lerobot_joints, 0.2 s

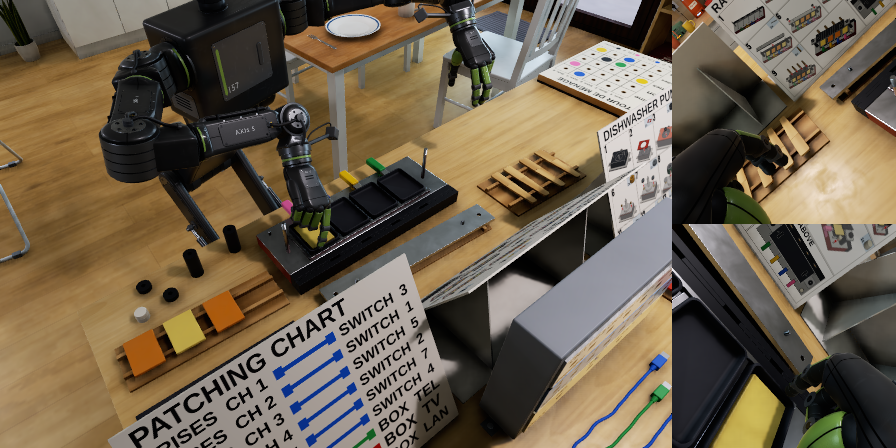R joints 99 39 -105 117 56 -95 87, 470 -197 66, -9 -29 -95, 97 -24 -2, 58, tips 15 -3 124, 15 96 126, 6 44 65, -10 42 57, -22 41 52. L joints 91 65 -75 97 86 -69 10, 534 308 174, 0 0 -100, -92 40 0, 88, tips 15 5 124, 24 -98 125, 6 -99 125, -10 -40 66, -21 -39 59. Torso joints 406. Base. Camera 980 -653 767, -48 51 -71, 76 65 -5
{"right_j1.pos": 98.6, "right_j2.pos": 39.4, "right_j3.pos": -105.0, "right_j4.pos": 117.4, "right_j5.pos": 55.5, "right_j6.pos": -95.1, "right_j7.pos": 86.7, "right_grip.pos": 61, "right_thumb_x.pos": 14.9, "right_thumb_y.pos": -3.0, "right_thumb_z.pos": 124.4, "right_index_x.pos": 14.7, "right_index_y.pos": 95.8, "right_index_z.pos": 125.6, "right_middle_x.pos": 6.0, "right_middle_y.pos": 44.3, "right_middle_z.pos": 65.2, "right_ring_x.pos": -10.4, "right_ring_y.pos": 42.3, "right_ring_z.pos": 56.9, "right_little_x.pos": -22.1, "right_little_y.pos": 41.4, "right_little_z.pos": 51.9, "left_j1.pos": 91.1, "left_j2.pos": 64.8, "left_j3.pos": -75.4, "left_j4.pos": 97.1, "left_j5.pos": 86.3, "left_j6.pos": -68.7, "left_j7.pos": 9.7, "left_grip.pos": 92, "left_thumb_x.pos": 15.1, "left_thumb_y.pos": 4.6, "left_thumb_z.pos": 124.5, "left_index_x.pos": 23.6, "left_index_y.pos": -98.3, "left_index_z.pos": 125.3, "left_middle_x.pos": 6.0, "left_middle_y.pos": -98.6, "left_middle_z.pos": 125.2, "left_ring_x.pos": -9.6, "left_ring_y.pos": -40.1, "left_ring_z.pos": 65.6, "left_little_x.pos": -20.9, "left_little_y.pos": -39.0, "left_little_z.pos": 59.3, "t1.pos": 405.7, "forward.pos": 0.0, "left.pos": 0.0, "turn_left.pos": 0.0}

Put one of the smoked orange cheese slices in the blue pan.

{"right_j1.pos": 98.6, "right_j2.pos": 39.4, "right_j3.pos": -105.0, "right_j4.pos": 117.4, "right_j5.pos": 55.5, "right_j6.pos": -95.1, "right_j7.pos": 86.7, "right_grip.pos": 60, "right_thumb_x.pos": 15.0, "right_thumb_y.pos": -2.3, "right_thumb_z.pos": 124.5, "right_index_x.pos": 14.7, "right_index_y.pos": 97.2, "right_index_z.pos": 125.6, "right_middle_x.pos": 6.0, "right_middle_y.pos": 43.3, "right_middle_z.pos": 72.3, "right_ring_x.pos": -9.9, "right_ring_y.pos": 40.3, "right_ring_z.pos": 61.1, "right_little_x.pos": -21.5, "right_little_y.pos": 40.4, "right_little_z.pos": 55.3, "left_j1.pos": 91.1, "left_j2.pos": 64.8, "left_j3.pos": -75.4, "left_j4.pos": 97.1, "left_j5.pos": 86.3, "left_j6.pos": -68.7, "left_j7.pos": 9.7, "left_grip.pos": 92, "left_thumb_x.pos": 15.1, "left_thumb_y.pos": 4.7, "left_thumb_z.pos": 124.4, "left_index_x.pos": 23.6, "left_index_y.pos": -97.8, "left_index_z.pos": 125.7, "left_middle_x.pos": 6.0, "left_middle_y.pos": -98.4, "left_middle_z.pos": 125.2, "left_ring_x.pos": -9.6, "left_ring_y.pos": -40.1, "left_ring_z.pos": 65.6, "left_little_x.pos": -21.5, "left_little_y.pos": -39.0, "left_little_z.pos": 58.9, "t1.pos": 405.7, "forward.pos": 0.0, "left.pos": -0.2, "turn_left.pos": 0.0}
